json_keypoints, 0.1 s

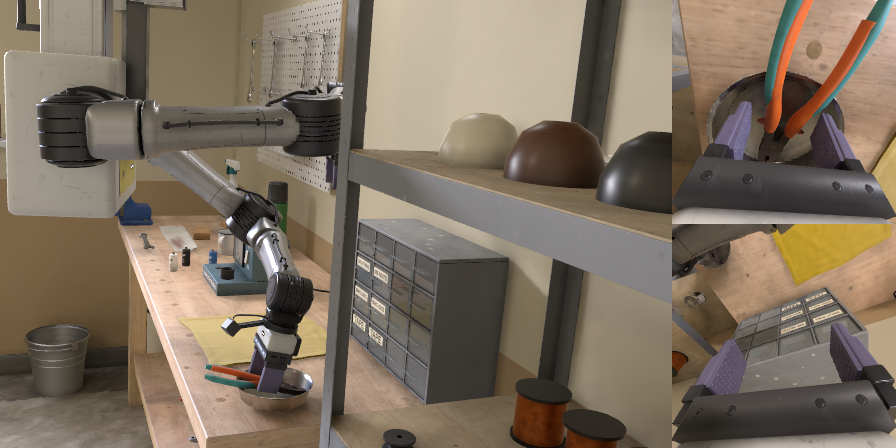R 516 102 412, 0 0 -100, 0 100 0, 94. L 361 -110 51, -23 -2 -97, -18 98 3, 67. Base. Camera 268 -1371 608, 16 97 -19, 99 -15 7
{"right": {"points": [515.7, 102.5, 531.6, 515.7, 45.5, 411.6, 515.7, 159.5, 411.6]}, "left": {"points": [388.9, -108.1, 168.1, 353.0, -67.2, 52.6, 368.6, -153.2, 50.4]}, "base": [0.0, 0.0, 0.000]}

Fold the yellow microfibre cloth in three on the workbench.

{"right": {"points": [515.9, 102.5, 531.8, 515.9, 45.5, 411.8, 515.9, 159.5, 411.8]}, "left": {"points": [394.7, -105.0, 194.1, 359.2, -63.7, 78.6, 374.0, -149.9, 76.4]}, "base": [-0.1, 0.2, 0.000]}
